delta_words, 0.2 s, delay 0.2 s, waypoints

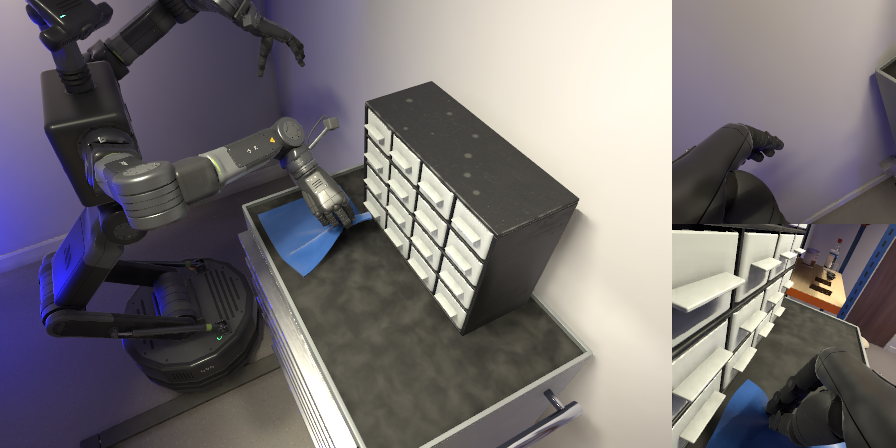R -1 725 675, 36 93 3, 44 -14 -89, 0, tips 14 38 125, 24 49 125, 6 52 127, -10 40 64, -21 39 58. L -168 594 1112, 0 100 0, -90 0 -44, 96, tips 15 12 123, 21 -106 124, 4 -106 125, -13 -107 122, -28 -104 102. Camera 796, -3 74 67, 100 4 0

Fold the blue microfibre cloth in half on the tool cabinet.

R left 20 up 29 away 39 tipnear 6 tipright 3t502520493i497492497m499491495r500500495l501500497 L right 1 down 1
